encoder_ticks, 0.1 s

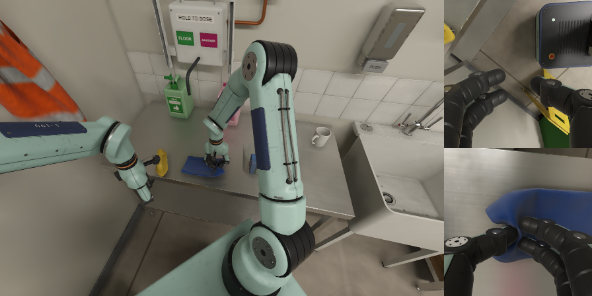R joints 1 35 -12 117 -37 33 -41, 514 -314 51, 0 0 -100, 69 73 0, 0, tips 0 -11 174, 15 10 176, -15 10 176. L joints -21 27 15 118 -46 61 40, 440 21 222, 0 0 -100, -100 0 0, 31, tips 0 27 176, 15 -26 178, -15 -26 178. Torso joints 533. Camera 36 -42 816, 55 -35 -76, -54 -84 0
2061,2444,1909,3377,1633,2418,1583,0,0,-11,174,15,10,176,-15,10,176,1809,2355,2216,3386,1524,2742,2507,31,0,27,176,15,-26,178,-15,-26,178,533

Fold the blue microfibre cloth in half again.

2023,2439,1913,3342,1622,2501,1572,0,0,2,167,15,1,172,-15,1,172,1809,2355,2215,3386,1524,2741,2506,30,0,28,176,15,-26,178,-15,-26,178,533
